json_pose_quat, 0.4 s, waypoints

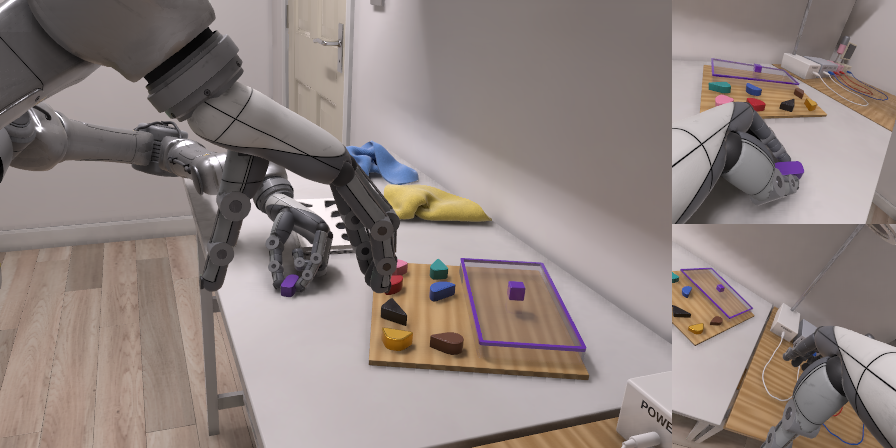R 503 -328 1023, 0 0 -100, 100 0 0, 104, tips 9 -10 133, 25 112 135, 7 113 135, -11 113 131. L 531 63 815, -26 -72 -64, -94 34 0, 7, tips 16 -33 134, 17 -64 136, 7 -47 80, -11 -44 71. Base. Camera 469 -774 1235, 14 92 -37, 99 -14 2
{"right": {"position": [0.503, -0.328, 1.023], "rotation": [0.002, -0.705, -0.709, 0.000], "gripper": 0.104, "thumb": [0.009, -0.010, 0.133], "index": [0.025, 0.112, 0.135], "middle": [0.007, 0.113, 0.135], "ring": [-0.011, 0.113, 0.131]}, "left": {"position": [0.531, 0.063, 0.815], "rotation": [0.348, 0.521, -0.741, 0.242], "gripper": 0.007, "thumb": [0.016, -0.033, 0.134], "index": [0.017, -0.064, 0.136], "middle": [0.007, -0.047, 0.080], "ring": [-0.011, -0.044, 0.071]}, "base": [0.000, 0.000, 0.000]}

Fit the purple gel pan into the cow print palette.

{"left": {"position": [0.532, 0.061, 0.832], "rotation": [0.297, 0.535, -0.763, 0.209], "gripper": 0.000, "thumb": [0.016, -0.038, 0.133], "index": [0.018, -0.058, 0.133], "middle": [0.007, -0.047, 0.075], "ring": [-0.011, -0.044, 0.067]}}
